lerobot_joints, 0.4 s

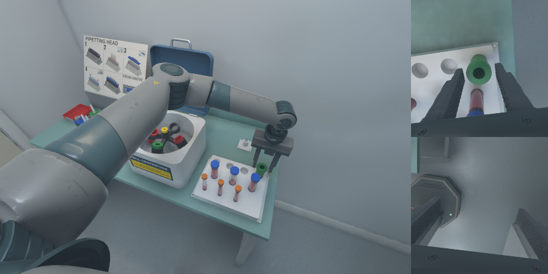R joints -5 121 25 115 -55 92 -146, 417 -437 480, 0 0 -100, 0 -100 0, 128. L joints 87 9 -105 84 88 -74 75, 608 -37 97, 0 0 -100, -2 -100 0, 52. Torso joints 767. Base. Head 21 45. Camera 131 26 694, 66 25 -71, 35 -94 0
{"right_j1.pos": -4.9, "right_j2.pos": 120.6, "right_j3.pos": 24.9, "right_j4.pos": 115.3, "right_j5.pos": -54.6, "right_j6.pos": 92.1, "right_j7.pos": -145.8, "right_grip.pos": 100, "left_j1.pos": 86.7, "left_j2.pos": 8.6, "left_j3.pos": -104.8, "left_j4.pos": 84.4, "left_j5.pos": 88.0, "left_j6.pos": -74.4, "left_j7.pos": 75.2, "left_grip.pos": 41, "t1.pos": 767.2, "forward.pos": 0.0, "left.pos": 0.0, "turn_left.pos": 0.0, "pan.pos": 20.7, "tilt.pos": 45.2}

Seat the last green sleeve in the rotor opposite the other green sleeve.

{"right_j1.pos": -4.9, "right_j2.pos": 120.6, "right_j3.pos": 24.9, "right_j4.pos": 115.3, "right_j5.pos": -54.6, "right_j6.pos": 92.1, "right_j7.pos": -145.9, "right_grip.pos": 100, "left_j1.pos": 86.2, "left_j2.pos": 8.6, "left_j3.pos": -105.0, "left_j4.pos": 84.4, "left_j5.pos": 87.5, "left_j6.pos": -74.0, "left_j7.pos": 75.2, "left_grip.pos": 41, "t1.pos": 767.1, "forward.pos": 0.0, "left.pos": 0.0, "turn_left.pos": 0.0, "pan.pos": 20.6, "tilt.pos": 45.2}
